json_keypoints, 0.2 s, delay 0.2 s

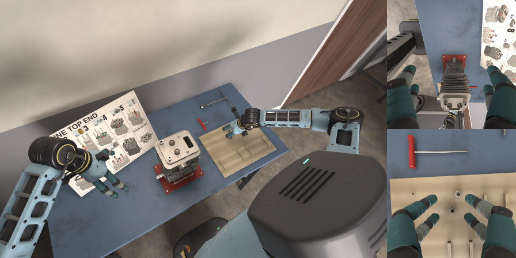R 482 -302 59, 35 -1 -94, -3 -100 0, 44, tips 19 -31 131, 19 30 131, -19 30 131, -19 -30 131. L 418 257 302, 0 -31 -95, 100 1 0, 112, tips 19 66 131, 19 -66 131, -19 -66 131, -19 66 131. Base. Camera 117 174 923, 45 -30 -84, -48 -88 6
{"right": {"points": [440.1, -300.6, 171.2, 483.0, -269.9, 58.7, 480.8, -334.1, 58.7], "thumb": [18.6, -30.6, 131.0], "index": [18.6, 29.9, 131.2], "middle": [-18.6, 30.4, 131.2], "ring": [-18.6, -29.9, 131.1]}, "left": {"points": [417.8, 293.9, 416.5, 483.6, 257.5, 302.1, 351.9, 256.3, 302.5], "thumb": [19.0, 65.9, 130.9], "index": [18.6, -66.1, 131.1], "middle": [-18.6, -66.4, 130.9], "ring": [-18.6, 66.5, 131.0]}, "base": [0.0, 0.0, 0.000]}

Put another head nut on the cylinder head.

{"right": {"points": [444.9, -300.4, 151.0, 487.3, -276.4, 38.5, 486.0, -326.5, 38.5], "thumb": [18.6, -26.9, 130.0], "index": [18.6, 24.5, 130.2], "middle": [-18.6, 24.9, 130.2], "ring": [-18.6, -24.4, 130.1]}, "left": {"thumb": [18.9, 65.7, 131.3], "index": [18.6, -65.5, 131.1], "middle": [-18.6, -65.7, 131.1], "ring": [-18.6, 65.7, 131.0]}, "base": [-0.1, 0.0, 0.000]}
